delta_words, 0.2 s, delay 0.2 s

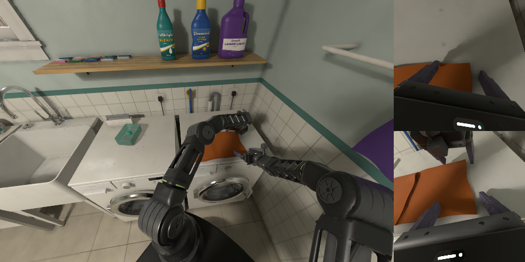R 300 687 529, -21 57 79, 98 8 20, 98. L 279 687 712, 2 86 51, 98 8 -18, 100. Camera 1562, 0 69 72, 100 0 0

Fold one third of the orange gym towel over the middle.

R left 8 down 7 near 2 L left 9 down 8 near 1
